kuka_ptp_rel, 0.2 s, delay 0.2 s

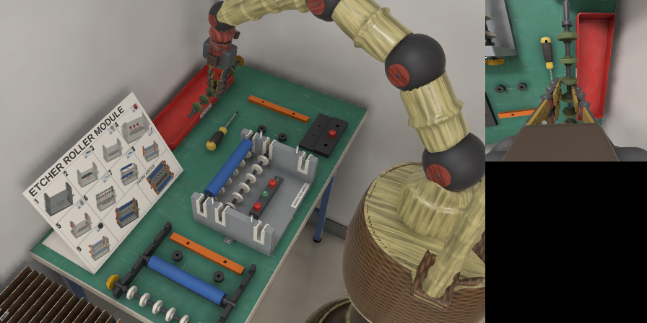R joints 18 42 24 62 3 45 -110, 758 -223 144, 12 0 -99, 99 -1 12, 21. Torso joints 361. Base. Camera 95 818 1232, 31 -57 -76, -88 -48 0

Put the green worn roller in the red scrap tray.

PTP_REL {A1 -0.48, A2 6.74, A3 -3.33, A4 -7.01, A5 0.09, A6 2.77, A7 0.57}
GRIP(10.5)
